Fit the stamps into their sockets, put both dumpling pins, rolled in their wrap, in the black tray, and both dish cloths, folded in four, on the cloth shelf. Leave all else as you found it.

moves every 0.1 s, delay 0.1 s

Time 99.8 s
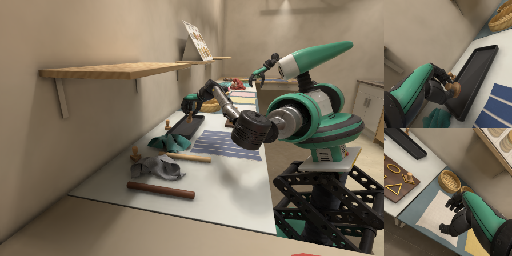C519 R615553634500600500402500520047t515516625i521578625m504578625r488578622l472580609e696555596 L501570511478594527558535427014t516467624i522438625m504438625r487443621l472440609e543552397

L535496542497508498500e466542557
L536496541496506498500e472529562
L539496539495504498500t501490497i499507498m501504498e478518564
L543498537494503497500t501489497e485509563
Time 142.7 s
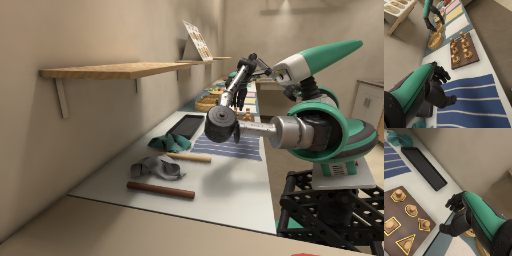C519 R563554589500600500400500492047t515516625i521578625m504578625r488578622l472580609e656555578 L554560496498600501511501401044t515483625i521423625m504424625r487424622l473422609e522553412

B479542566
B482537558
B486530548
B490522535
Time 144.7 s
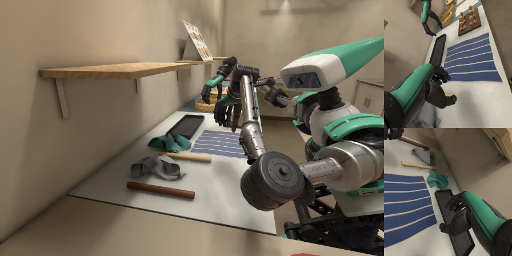C519 R527559522500600500413500451043t515518625i521576625m504576625r488577622l472579609e616557547 L534563435498600501523501403044t515483625i521423625m504424625r487424622l473422609e539560341

R492511456500486500500e483502495 L474510470500509500500
R490511456500486500500e480501493 L474509471500509500500
R490512455500486500500e479503492 L474508470499509500500
R491513455499486500500 L473508469499509500500
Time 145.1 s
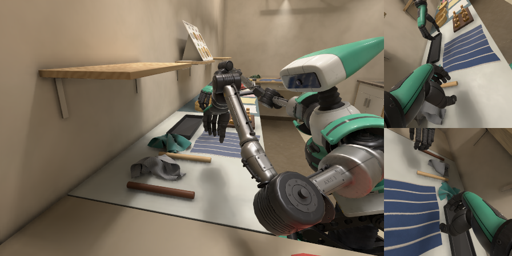C519 R523564502500600501425500433043t515518625i521576625m504576625r488577622l472578609e608558545 L522567422499600501509501400044t515483625i521423625m504424625r487424622l473422609e544565332

R492511455499486500500 L473510469499509500500
R492509455500486500500 L474511469500509500500e508502489
R491510456500486500500 L474511469500509500500
R490511457500487500500 L473510470499508500500
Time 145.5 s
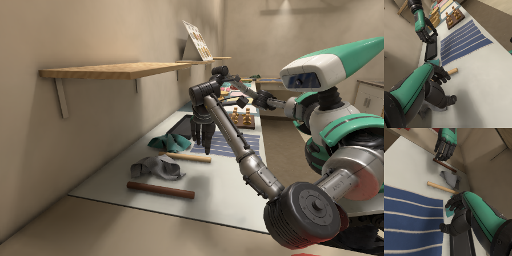C519 R519569483500600501441501419043t515518625i521576625m504576625r488577622l472578609e597560539 L511572408499600501495501400044t515483625i521423625m504424625r487424622l473422609e547568326

R488512460499488500500 L473509474499508500500
R485512463499489500500 L473508478499507500500
R482512467500490501500 L473508482499506500500
R481512470500492501500e478500478 L473509485499505500500
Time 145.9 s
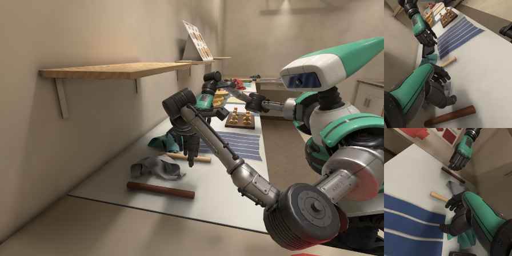C519 R513574465501600500457500410043t515518625i521576625m504576625r488577622l472578609e585562530 L499576397500600500484500401044t515483625i521423625m504424625r487424622l473422609e547568327

R479512473500493500500e479499477 L474509488500504500500
R477512475500494500500e479499475 L475510490500503501500
R475512476500494501500 L474511492499503501500
R475511477500494501500 L473511493
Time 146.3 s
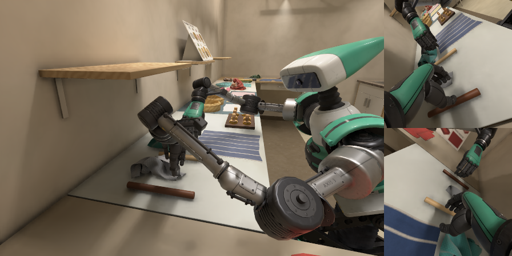C519 R504580454501600500467501406043t515518625i521576625m504576625r488577622l472578609e575562520 L487581391500600500478500402044t515483625i521423625m504424625r487424622l473422609e544568332

R478513480500495501500 L477512494500502500500
R482515483500497501500 L482513495500502500500
R488517489500498501500 L488515497
R493518494 L493517498500501501500
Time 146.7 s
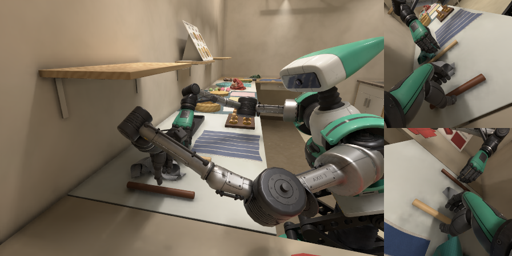C519 R495586445500600501473501404043t515518625i521576625m504576625r488577622l472578609e568563508 L478586389501600500475500403044t515483625i521423625m504424625r487424622l473422609e540567339

R497519497 L497519498
R500517499 L500518500
R502515501500499500500 L501515500
R502512501 L500511500
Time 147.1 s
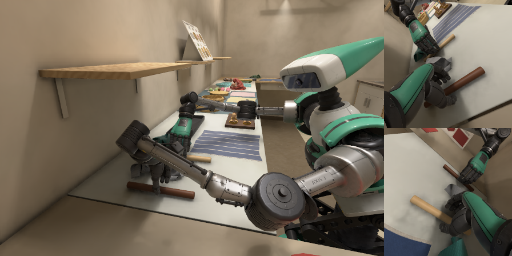C519 R493594444500600501474501403043t515518625i521576625m504576625r488577622l472578609e567566506 L477595389500600500474500403044t515483625i521423625m504424625r487424622l473422609e540570339

R501508500 L500508499
R500505500 L501505499
R500502500 Le501498497
hold
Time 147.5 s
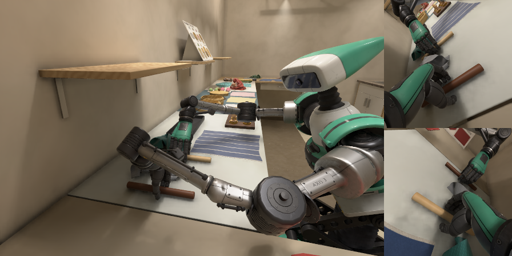C519 R494597444500600500475500403043t515518625i521576625m504576625r488577622l472578609e568569506 L476598388500600500474500403044t515483625i521423625m504424625r487424622l473422609e541572338

hold
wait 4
R501499499 L501499500
hold
hold
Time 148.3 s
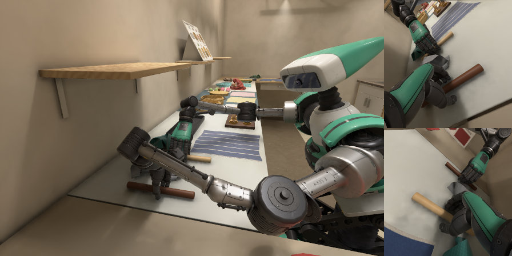C519 R494597444500600500475500403043t515518625i521576625m504576625r488577622l472578609e568569506 L477598388500600500474500403044t515483625i521423625m504424625r487424622l473422609e541571338

R500500500
hold
Rt500506500i500494500m500495500r500494500l500493500 Lt500494500i500505500m500506500r500506500l500505500
Rt500512500i500489500m500489500r500488500l500488500 Lt500488500i500511500m500512500r500511500l500510500
Rt500512500i500488500m500488500r500488500l500487500 Lt500488500i500511500m500512500r500512500l500511500
Rt500505500i500495500m500495500r500494500l501495500 Lt500490500i500511500m500506500r500505500l500510500
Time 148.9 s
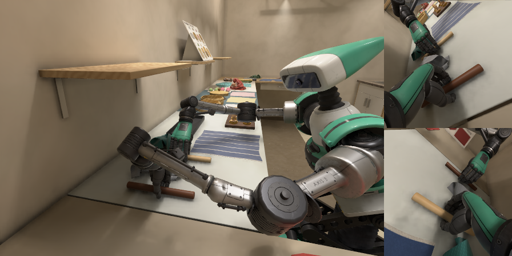C519 R494597444500600500475500403029t515525625i521569626m504569625r488569622l472570609e568569506 L477598388500600500474500403029t515475625i521430625m504432626r487431622l472429609e541571338

Rt501505499i499497500m500499500r500495500l501496500 Lt500496500i500505500m500505500r500505500l500505500
Rt501509497i499495498m500499499r500495500l500496500 Lt500500499i500499500m500501499r500504500l500504500
Rt501512497i499493498m500497499l500496500 Lt500496498i500501499m500503499r500506500l500504500
Rr500497499 Lt501490497i500503499r501501500
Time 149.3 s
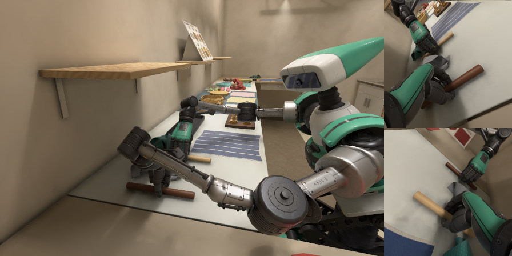C519 R494598444500600500475500403019t516530624i521565625m504565625r487563622l472563609e568569506 L477598388500600500474500403021t515472625i521435625m504436626r487437622l472436609e541571338

Rr500497499 Lt501488497i500505499m500503499r501501500
Lr500502499
Li500506498m500504498r500502499
Ll500501500
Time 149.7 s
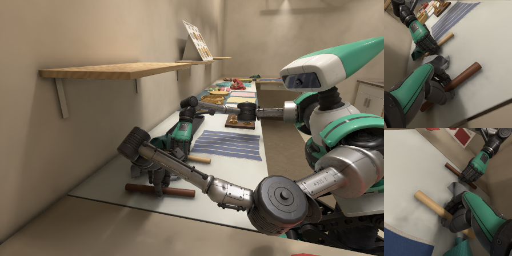C519 R494598444500600500475500403019t516531624i520564625m504564625r487562622l472562609e568569506 L477598388500600500474500403019t516470624i521435625m504437625r487438622l472439609e541571338

Lm500504499
Lt500489497
hold
R500498500 L500498500
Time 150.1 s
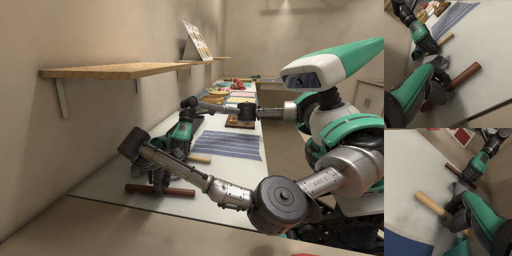C519 R494598444500600500475500403019t516530624i520564625m504564625r487562622l472562609e568569506 L477598388500600500474500403019t516470624i521436625m504437625r488439622l472440609e541571338

R500497499t499510497 L500497500
R501494499 L500495500
R502490500 L501491501
R503486501e500491503 L502488501
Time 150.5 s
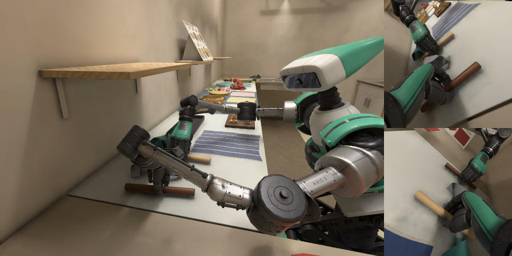C519 R494596444500600500475500403019t516531624i520564625m504564625r487562622l472562609e567568506 L476596388500600500474500403019t516470624i521436625m504437625r488439622l472440609e541571338

R502483500 L503486501
R502481500500501500500 L503484500
R502480499 L503482500500499500500
R503482500500503500500 L503484500500497500500
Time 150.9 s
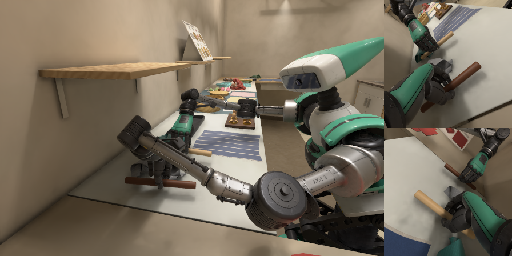C519 R494589444500600500474500403019t516531624i520564625m504564625r487562622l472562609e567564506 L477590389500600500475500403019t516470624i521436625m504437625r488439622l472440609e541569338

R503485501500506500500t498509497 L503486500500494500500
R503489502500509500500 L503490500500491500500
R503492502500512500500 L503493499500488500500
R503495503500515500500 L504496499500485500500
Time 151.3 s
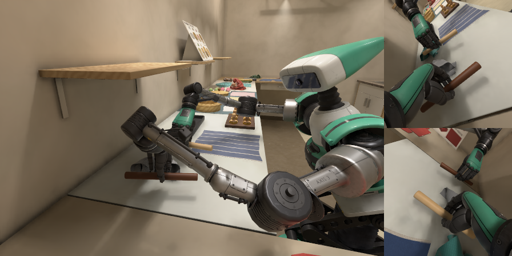C519 R496583444500600500464500407019t515530624i520564625m504564625r487562622l472562609e568562508 L479585389500600500485500401019t516470624i521436625m504437625r488439622l472440609e541568336

R503497503500516501500 L505497499500483500500t499490497
R503498503500517501500 L505497499500483500500e512500482
R504498503500517500500 L505497499500484500500
R504498503500516500500 L506497500500484500500
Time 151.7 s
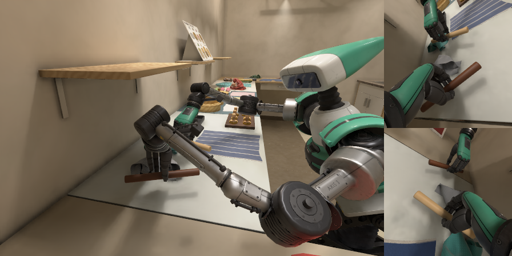C519 R497582446500600500442500419019t515530624i520564625m504564625r487562622l472562609e571562514 L480584388500600500510500400019t515470624i521436625m504437625r488439622l472440609e546569329

R503499503500516500500 L506498500500483500500
R503499503500517500500e506494509 L505497499501483500500
R504499504500517500500 L505497498501483500500
R504498504500517500500 L506497499500483500500
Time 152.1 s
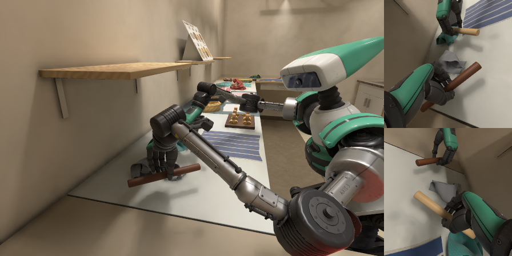C519 R498582447500600500423500436019t515530624i520564625m504564625r487562622l472562609e574560518 L482583388500600500535500406019t515470624i521436625m504437625r487439622l472440609e551569323

R503497504500517500500 L505497500500483500500
R503498503500517500500 L505497500500483500500
R502499503500517500500 L505497500500484500500
R502498503500516500500 L506497500500484500500
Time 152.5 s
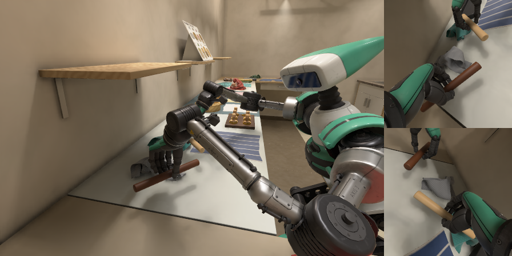C519 R499581449500600500409500458019t515530624i520564625m504564625r487562622l472562609e575558520 L485582388500600500558500418019t515470624i521436625m504437625r487439622l472440609e555568318

R503497503500516500500 L505497500500483500500
R504497503500517500500e500491500 L505498500499483500500
R504498503501517500500 L505498500499483500500e504495495
R503497503501517500500 L505498500500483500500
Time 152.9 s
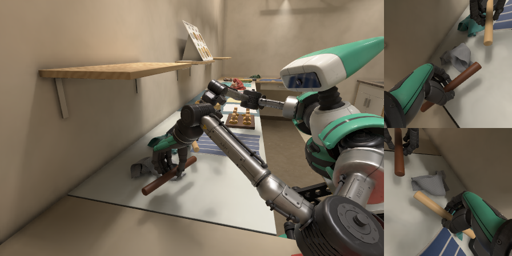C519 R500580450500600500402500482019t515530624i520564625m504564625r487562622l472562609e575556520 L487582388500600499577499436019t515470624i521436625m504437625r487439622l472440609e557567316

R502497502500517500500 L505496499500483501500
R502498502500516500500 L505497500500484500500
R503499503500516500500i501495499r501496499 L505497500500484500500
R503499503500515500500 L504497500500486500500
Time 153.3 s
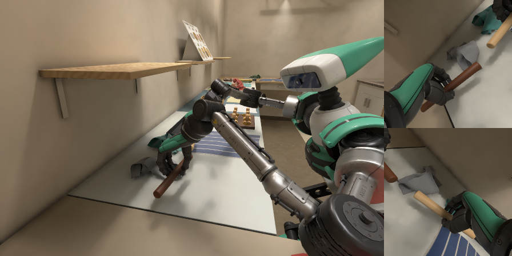C519 R501580451500600500400500507019t515530624i520564625m504564625r487562622l472562609e574553518 L489580388500600500590500457019t515470624i521436625m504437625r487439622l472440609e558566314

R503499502501512500500 L504497500500488500500
R502498502501508500500 L503498501499491500500
R502499501500505500500 L502499500499494500500
R501499501500503500500 L501499500500497500500
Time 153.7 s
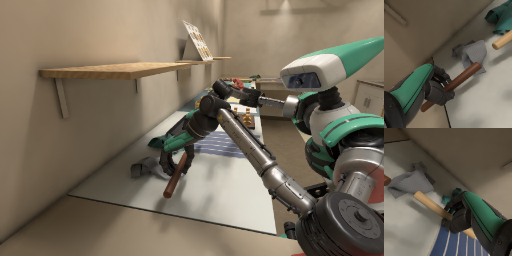C519 R502579452500600500403500523019t515530624i522564625m504564625r488562622l472562609e573552516 L490580388500600499596500473019t515470624i521436625m504437625r488439622l472440609e557565315

hold
hold
hold
B498498500
B492492500
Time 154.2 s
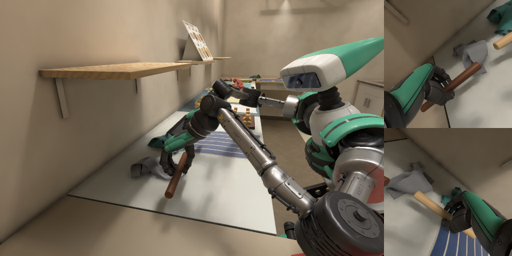C519 R502579452500600500403500525019t515530624i522564625m504564625r488562622l472562609e573552516 L490580388500600500597500474019t515470624i521436625m504437625r488439622l472440609e557565316

B485483500
B477474499
B471467499
B466462499
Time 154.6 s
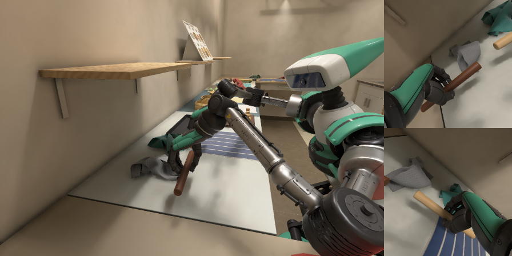C519 R509580457500600501403500525019t515530624i522564625m504564625r488562622l472562609e581552521 L497580393500600500597500474019t515470624i521436625m504437625r487439622l472440609e564565321

B463459498
B462457498
B463458499
B465461499
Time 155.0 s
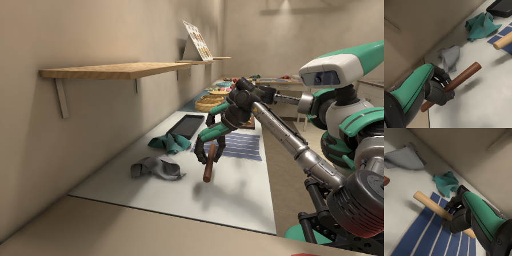C519 R530579471500600500403500526019t515530624i522564625m504564625r488562622l472562609e601552534 L517580407500600500596500474019t515470624i521436625m504437625r488439622l472440609e583565334

B469466498
B475473499
B483481499
B491490500
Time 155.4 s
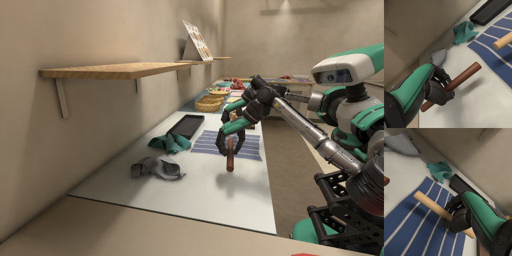C519 R547579483499600500403499526019t515530624i522564625m504564625r488562622l472562609e618552546 L535579419500600499596500473019t515470624i521436625m504437625r487439622l472440609e600565346

hold
R498501498
Rt500509498m500498499r500496498
hold
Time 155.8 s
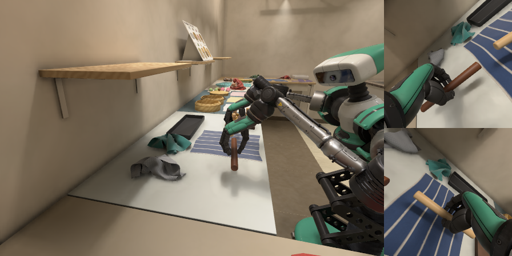C519 R549580485500600500403500526019t515530624i522564625m504564625r488562622l472562609e620552548 L537580420500600500596500473019t515470624i521436625m504437625r487439622l472440609e602565348

hold
hold
hold
R501501500m500499500r500498499
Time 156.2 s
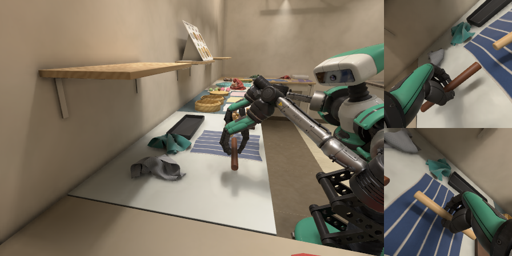C519 R549580485500600500403500526019t515530624i522564625m504563624r487561621l472562609e621552547 L537580420500600500596500473019t515470624i521436625m504437625r487439622l472440609e602565348

R501503500500499500500
R501508499
R501513498500498500500
R501517498500497500500
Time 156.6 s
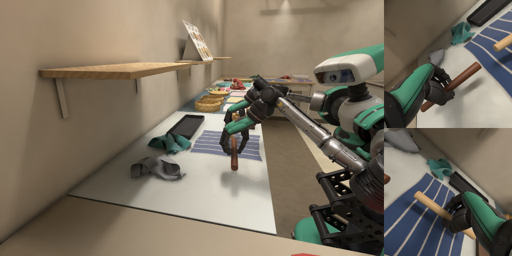C519 R550581485500600500403500525019t515530624i522564625m504564625r487562621l472562609e621553548 L537580420500600500596500473019t515470624i521436625m504437625r487439622l472440609e602565347

R502520497500497499500
R502521496500497499500
R502520496
R502516498
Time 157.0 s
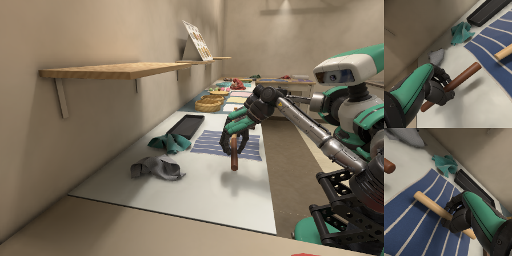C519 R550590483501600500402501521019t515530624i522564625m504564625r487562621l472562609e621557549 L537580420500600500596500473019t515470624i521436625m504437625r488439622l472440609e602565348

R501513499499499500500
R500509499
R501506500500500500500
R501503501
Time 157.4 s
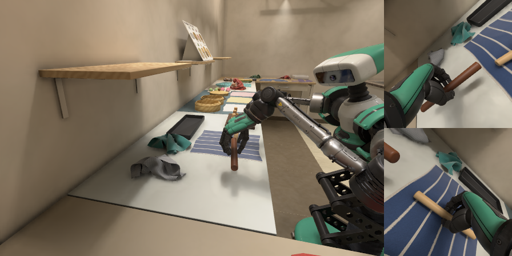C519 R550596483501600500402501520019t515530624i522564625m504564625r487562621l472562609e621561549 L537580420500600500596500473019t515470624i521436625m504437625r488439622l472440609e602565348

R500502501
Re500497500
hold
hold
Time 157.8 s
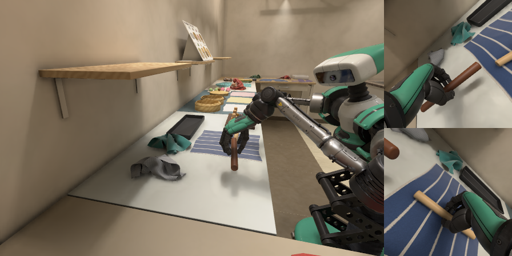C519 R550597483501600500402501520019t515530624i522564625m504564625r487562621l472562609e621561549 L537580420500600500596500473019t515470624i521436625m504437625r487439622l472440609e602565348

hold
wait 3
R501500501
hold
hold
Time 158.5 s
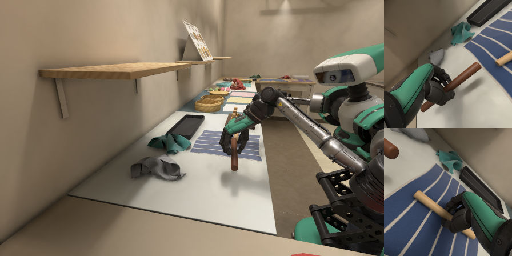C519 R550597483501600500402501520019t515530624i522564625m504564625r487562621l472562609e621560550 L537580420500600500596500473019t515470624i521436625m504437625r487439622l472440609e602565348

Rt498510497i499494498r501499500
R500500500
Rt499505499i500497500r500499500
Rt501500500i501500500m500499500r499499500
Rt501499500i501501500m500501500r499500500l500501500
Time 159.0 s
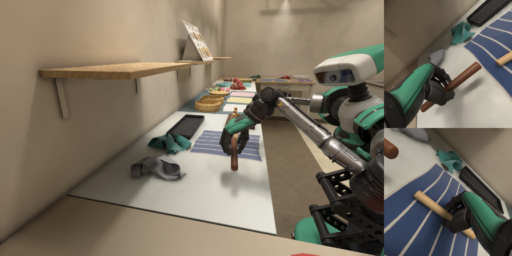C519 R550597483501600500402501520019t515530624i521564625m504564625r488562622l472562609e621560550 L537580420500600500596500473019t515470624i521436625m504437625r488439622l472440609e602565348

Rt500498500i500502500m500502500r500502500l500502500
Rt500498500i500503500m500503500r500503500l500503500
Rt500497500i500503500m500504500r500504500l500504500
Rt500494500i500506500m500506500r500509500l500510500
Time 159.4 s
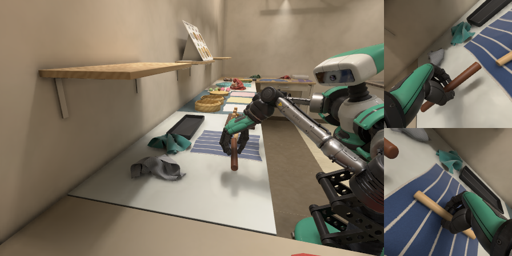C519 R550598483501600500402501520023t515527624i522566626m504565625r487564622l472564609e621560550 L537580420500600500596500473019t515470624i521436625m504437625r487439622l472440609e602565348

Rl500509500
Ri499503500l500507500
hold
Rm500501501
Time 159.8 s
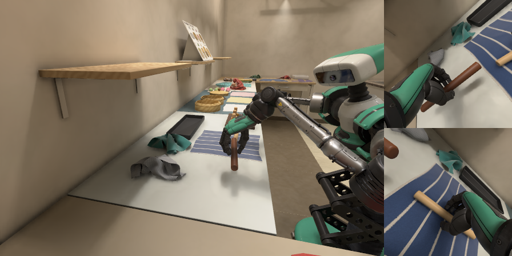C519 R550598483501600500402501520034t515522624i522572626m504571625r487572622l472573609e621560550 L537580420500600500596500473019t515470624i521436625m504437625r488439622l472440609e602565348

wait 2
R500497500
R500494501 L501500501
R501490501 L502500502
R501485502 L503500504
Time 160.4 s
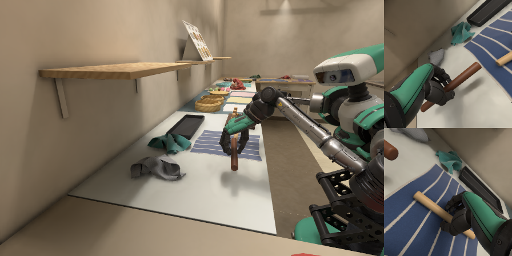C519 R550597483501600500402501520035t515522624i521572626m504572626r487573622l472574609e621560550 L537580420500600500596500473019t515470624i521436625m504437625r488439622l472440609e602565348

R502480503 L504500507
R504477506500501500500 L505501511500501500500
R510480515 L508502520
R516484526500501500500e517492520 L512504529500501500500
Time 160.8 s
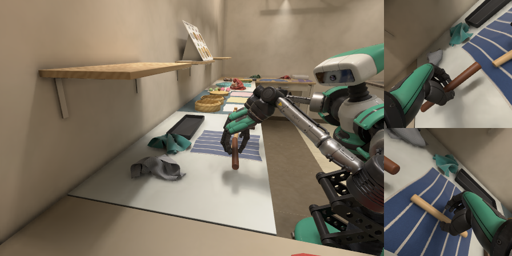C519 R551589485501600500402501520035t515522624i521572626m504572626r487573622l472574609e622557550 L538580423500600500596500473019t515470624i521436625m504437625r488439622l472440609e601566349

R519487534500501500500 L515504535500501500500
R521488536 L516505536500502500500
R523489536500501500500 L516506537
R524489535 L516506538500501500500
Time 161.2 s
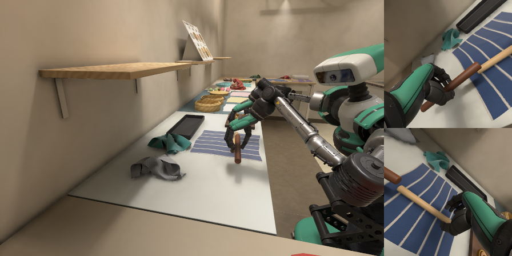C519 R559583498500600500402500522035t515522624i521572626m504572626r487573622l472574609e632555561 L544582437500600499596500471019t515470624i521436625m504437625r487439622l472440609e595568356

R525488535500501499500 L517505539500502500500e484501527
R525487536500501499500 L517504539
R525486537 L517503538501502500500
R524487538501501499500e537497517 L518505538
